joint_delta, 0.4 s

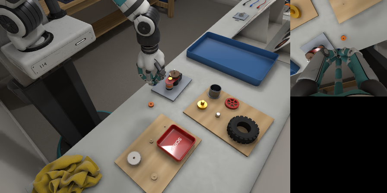R joints -25 27 115 1 37 -162, 495 202 144, 0 1 -100, -99 -11 -1, 10, tips 0 -13 147, 12 -4 146, 8 11 147, -8 11 147, -13 -4 147. Torso joints 780. Camera 849 -212 680, -46 46 -76, 78 62 -9

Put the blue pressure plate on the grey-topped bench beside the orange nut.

R595514560489432441490t500510495i487504493m491488492r508489493l514504492
